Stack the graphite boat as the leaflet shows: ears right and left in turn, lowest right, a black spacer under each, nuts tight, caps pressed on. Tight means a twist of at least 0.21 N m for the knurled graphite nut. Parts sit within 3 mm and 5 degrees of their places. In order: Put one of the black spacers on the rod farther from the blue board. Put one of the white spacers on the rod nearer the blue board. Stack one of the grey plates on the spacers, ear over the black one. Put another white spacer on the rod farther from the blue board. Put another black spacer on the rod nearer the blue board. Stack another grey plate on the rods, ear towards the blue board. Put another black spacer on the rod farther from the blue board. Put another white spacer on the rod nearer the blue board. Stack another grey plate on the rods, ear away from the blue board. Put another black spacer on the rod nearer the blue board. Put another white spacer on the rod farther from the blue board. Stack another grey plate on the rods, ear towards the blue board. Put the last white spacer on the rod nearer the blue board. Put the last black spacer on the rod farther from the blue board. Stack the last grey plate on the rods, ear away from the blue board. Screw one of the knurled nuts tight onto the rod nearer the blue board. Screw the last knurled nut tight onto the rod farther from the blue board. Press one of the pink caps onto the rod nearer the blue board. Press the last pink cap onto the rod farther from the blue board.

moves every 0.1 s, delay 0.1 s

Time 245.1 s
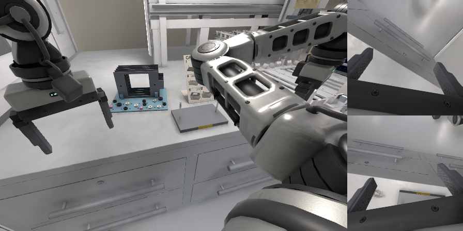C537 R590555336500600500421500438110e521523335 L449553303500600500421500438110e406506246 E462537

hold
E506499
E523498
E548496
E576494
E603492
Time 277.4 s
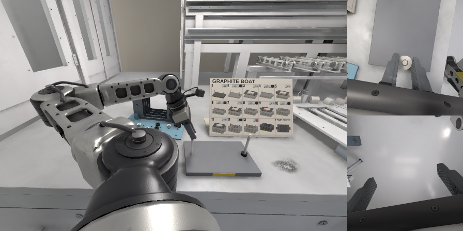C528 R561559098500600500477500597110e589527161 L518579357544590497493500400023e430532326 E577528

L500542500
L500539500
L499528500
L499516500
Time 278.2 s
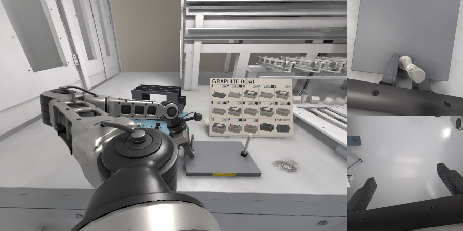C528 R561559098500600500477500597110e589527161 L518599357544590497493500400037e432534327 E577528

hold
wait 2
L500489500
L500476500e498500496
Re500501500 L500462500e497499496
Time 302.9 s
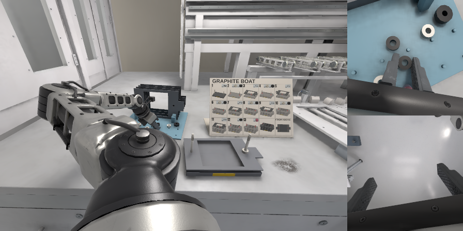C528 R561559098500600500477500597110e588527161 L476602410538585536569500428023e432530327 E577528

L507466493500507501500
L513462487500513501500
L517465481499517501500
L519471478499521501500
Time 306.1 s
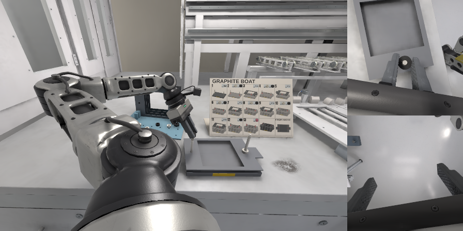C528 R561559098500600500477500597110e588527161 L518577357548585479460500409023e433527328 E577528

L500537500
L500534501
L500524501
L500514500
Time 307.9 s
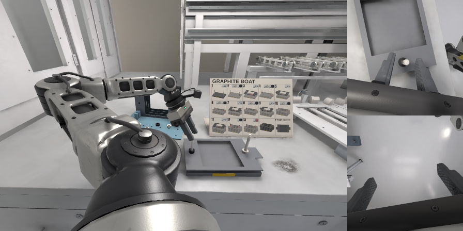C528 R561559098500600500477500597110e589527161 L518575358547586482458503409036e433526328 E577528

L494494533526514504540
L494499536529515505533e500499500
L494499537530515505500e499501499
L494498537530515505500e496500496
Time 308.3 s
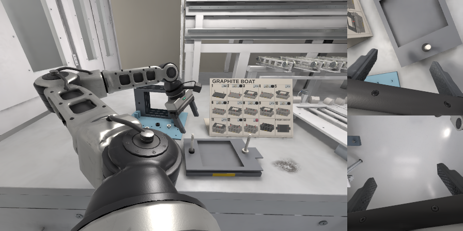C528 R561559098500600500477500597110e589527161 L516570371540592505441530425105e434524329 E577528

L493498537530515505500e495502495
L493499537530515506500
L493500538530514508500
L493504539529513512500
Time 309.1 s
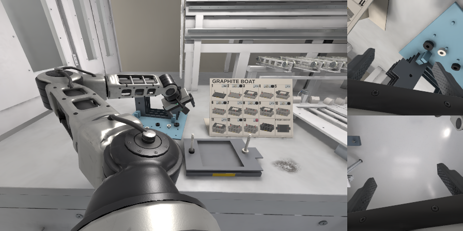C528 R561559098500600500477500597110e589527161 L509573407528570566408538499105e436523331 E577528

L491511541526507520500
L489511538523506518500e509514511
L489510534519506515500
L487510526512503509500
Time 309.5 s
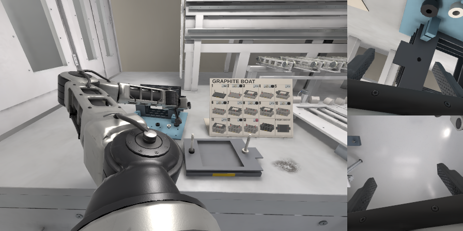C528 R561559098500600500477500597110e588527161 L505577424519549585402507518105e440527336 E577528

L487509517505501504500
L490505509
hold
hold
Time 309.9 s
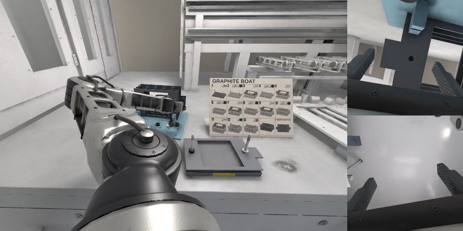C528 R561559098500600500477500597110e589527161 L500580430518544588402500521105e441529337 E577528

hold
L502502508
L503503516
L504504520
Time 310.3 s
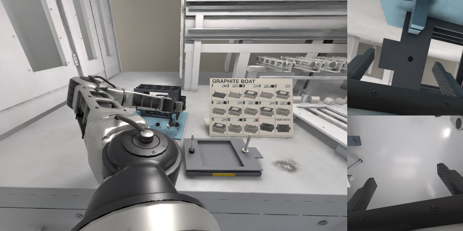C528 R561559098500600500477500597110e589527161 L501580433518544588402500520105e442529337 E577528

L503504518
L502502511501499500500
hold
L500500500500500500500
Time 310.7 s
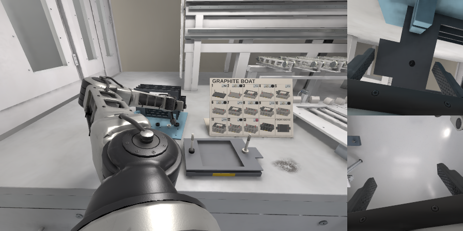C528 R561559098500600500477500597110e588527161 L502582439518543588402500520105e447530341 E577528

hold
L500500500500500500460
L500500500500500500460
L500500500500500500460
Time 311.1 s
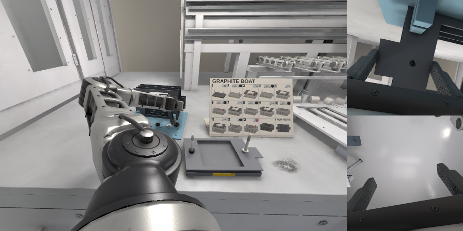C528 R561559098500600500477500597110e588527161 L502582439518543588402500520092e447530341 E577528

L499500500500500500490
L500500500500500500490
L500500500500500500490
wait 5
L500489500
L500477500
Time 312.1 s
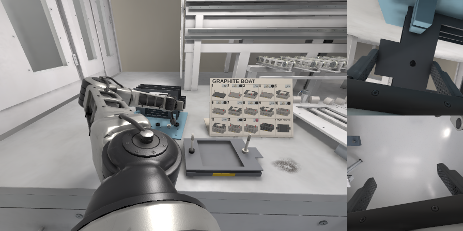C528 R561559098500600500477500597110e589527161 L502581439518543588402500520092e447530341 E577528

L499461500
L499453497
L499461482499501502500
L500475465496504503500
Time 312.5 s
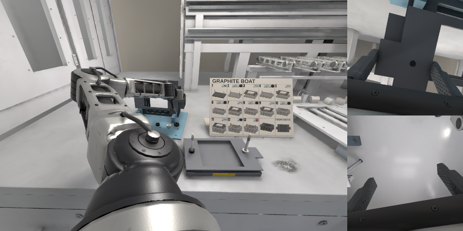C528 R561559098500600500477500597110e589527161 L502565437518544588402500520092e444524339 E577528

L509487456490509506500
L520494452485513508500e496470486
L526498450482515510500e501473490
L526498449482516510500
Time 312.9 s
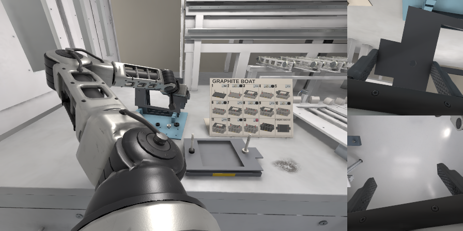C528 R561559098500600500477500597110e588527161 L507560418525560576406497534092e439513331 E577528

L525497449482516510500
L524497449482515510500
L522497451483516510500
L519497454485518511500
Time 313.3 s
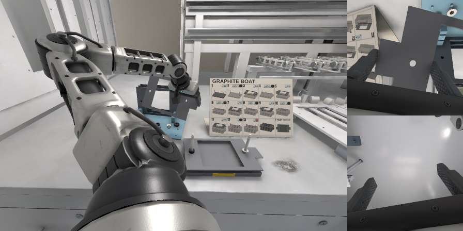C528 R561559098500600500477500597110e588527161 L518559396530581550417496555092e441505329 E577528

L512497460488520512500
L506498467492521512500
L500499474496521512500
L496500480499522512500
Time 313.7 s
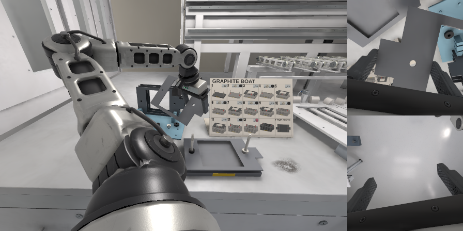C528 R561559098500600500477500597110e589527161 L523558380526592528438494578092e444505331 E577528

L494500482500523512500
L493499483500523511500
L493499483501522511500
L493499483501522511500
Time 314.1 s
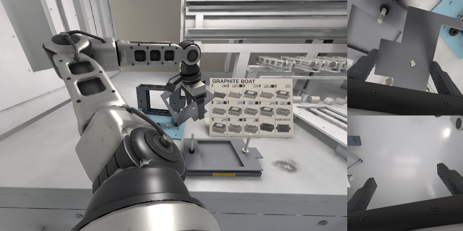C528 R561559098500600500477500597110e589527161 L520558372519596519470487595092e444506332 E577528

L493499483501522511500
L493499484501522511500
L493499484501523511500
L493499484500523511500
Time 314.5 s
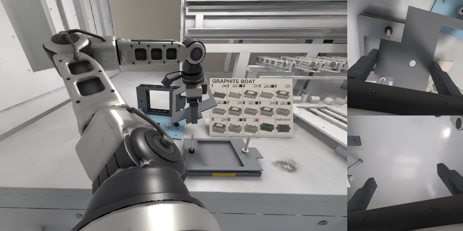C528 R561559098500600500477500597110e589527161 L517557364508598516506484599092e444505332 E577528

L493499484500522511500
L493498484501522511500
L493498484501522511500
L493498484501522511500
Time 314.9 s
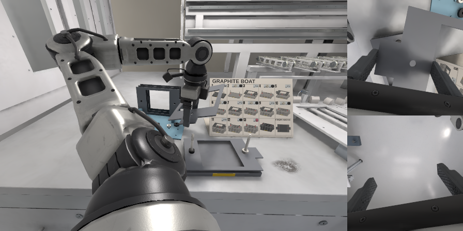C528 R561559098500600500477500597110e589527161 L514557357497599514542488590092e445505333 E577528

L493499485501523510500
L494500487501523509500
L496503492502523508500
L498508496503523507500
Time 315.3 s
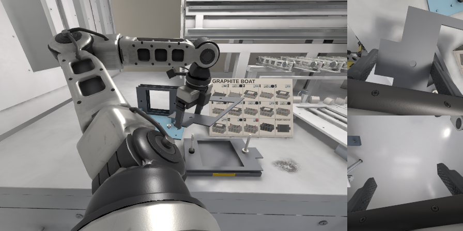C528 R561559098500600500477500597110e589527161 L511557351487598518571496570092e446504333 E577528

L500512501504523505500
L503515506505524503500
L504517510506524501500
L505519511506524501500
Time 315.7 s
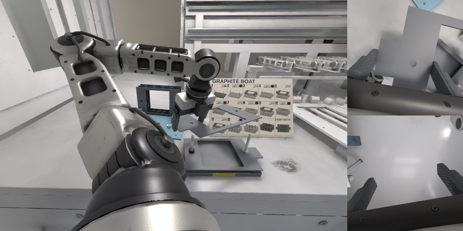C528 R561559098500600500477500597110e588527161 L512564353490595530594499535092e446506334 E577528

L505518511505523501500
L505517510505522501500
L504512508504517500500
L502508504503510500500
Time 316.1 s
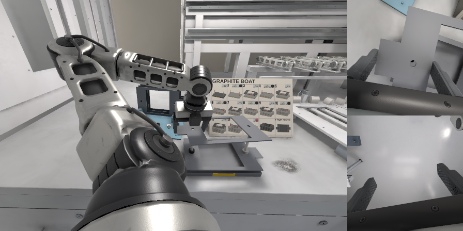C528 R561559098500600500477500597110e588527161 L514571357497593538600500506092e444507333 E577528

L501503502501504500500
hold
L500499500500500499500
hold
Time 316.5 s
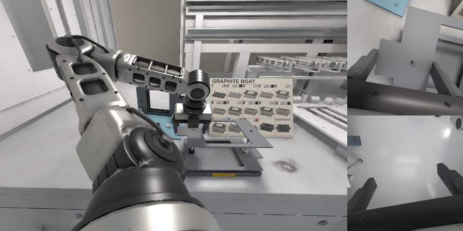C528 R561559098500600500477500597110e588527161 L514573358499592539600501500092e444507332 E577528

L500500500
L500503499500500499500
L500506499
L500506500500501499500
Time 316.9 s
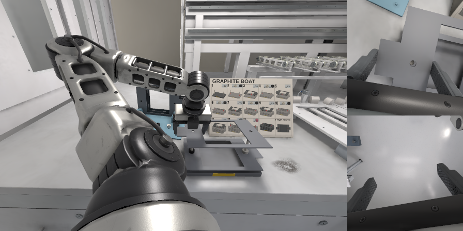C528 R561559098500600500477500597110e588527161 L514574358500592539600500500092e444507332 E577528

L501505500
L500505500500500499500
L500506499
L500506500
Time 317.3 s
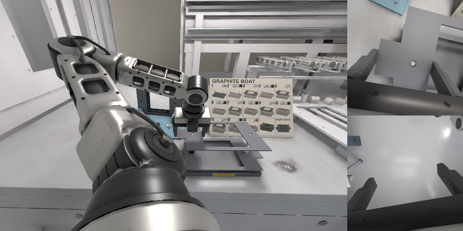C528 R561559098500600500477500597110e588527161 L514576358500592539600500499092e444507333 E577528

L500505500
hold
hold
hold
L501510500
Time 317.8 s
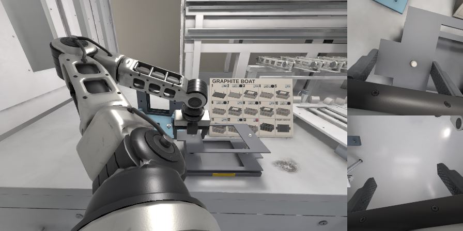C528 R561559098500600500477500597110e589527161 L514578358500592539600500499092e445507333 E577528

L501522500e506507507
L500531500e509510510
L500534499
L500528499
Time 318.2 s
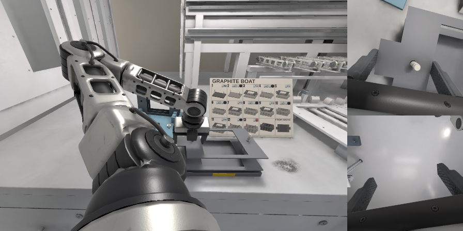C528 R561559098500600500477500597110e589527161 L514589358500592539600500499092e448510337 E577528

L500517499
L500507500
L500502500500500500514
L500502500500500500512
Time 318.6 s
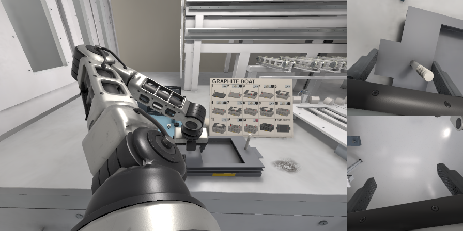C528 R561559098500600500477500597110e589527161 L514595358500592539600500499092e450511339 E577528

hold
hold
hold
hold
L500488500
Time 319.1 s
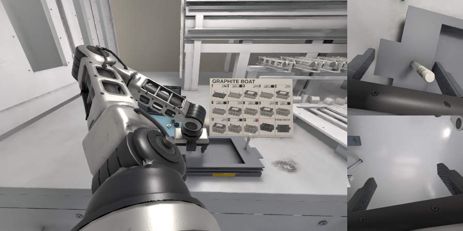C528 R561559098500600500477500597110e589527161 L514596358500592539600500499104e450511339 E577528

L500474500
L500460500
L500452500500499500500e485495486
L499455502499493497500e488499488
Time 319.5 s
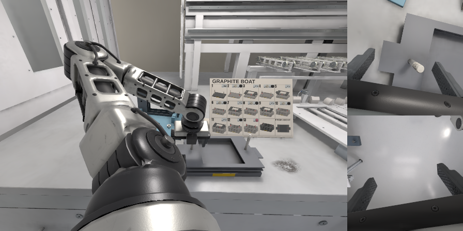C528 R561559098500600500477500597110e589527161 L514585358501592539600500499104e447508335 E577528

L498466505498484493460e491499491
L496482509497472489460
L495495511497464485460
L494500512497460483464
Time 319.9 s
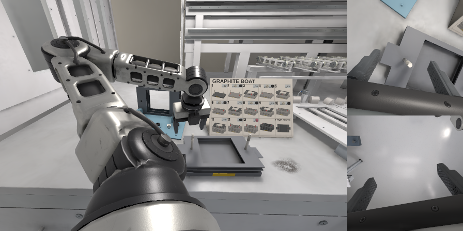C528 R561559098500600500477500597110e589527161 L513571360500593537597490523071e442507331 E577528

L494500511497459483500
L494500511496458483500
L494500512496458482500e494506496
L494499512497459482500
